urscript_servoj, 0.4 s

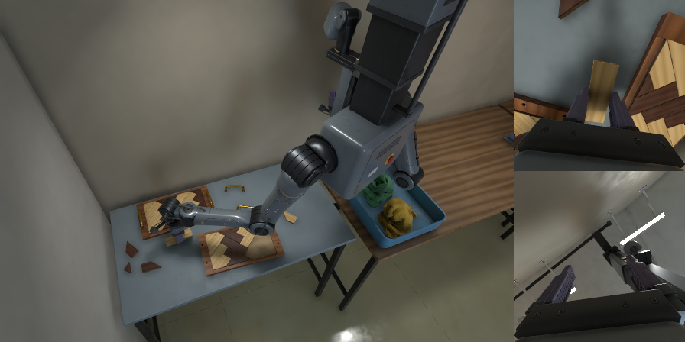R joints -35 7 0 138 -2 66 -1, 267 -229 557, 17 13 98, -8 99 -12, 94. L joints 10 8 42 81 -12 -93 -134, 397 547 53, 0 0 -100, 97 -24 0, 38. Torso joints 512. Camera -336 798 1305, 48 -46 -75, -66 -75 4
servoj([-0.6023, 0.1286, 0.0081, 2.4153, -0.0360, 1.1550, -0.0201]) # right
rq_move(0) # right
servoj([0.1717, 0.1416, 0.7315, 1.4073, -0.2103, -1.6287, -2.3419]) # left
rq_move(151) # left
set_torso([0.512])

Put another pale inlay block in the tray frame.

servoj([-0.0280, -0.0408, 0.6716, 1.7215, -0.1700, -1.6710, -2.1965]) # left
rq_move(159) # left
